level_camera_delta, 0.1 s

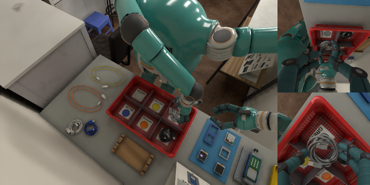R 195 703 234, 0 100 -1, 19 -1 -98, 65, tips 0 -42 146, 12 39 146, -12 41 146. L 316 580 182, -54 77 35, -56 -1 -83, 19, tips 0 19 145, 12 -18 146, -12 -18 146. Base. Camera 1620, -1 89 45, 100 1 0

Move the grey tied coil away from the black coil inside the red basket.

R506529510501500500485t500509499i500494499m500491499 L500500500500500500499t500500500i500500500m500500500 B500500500
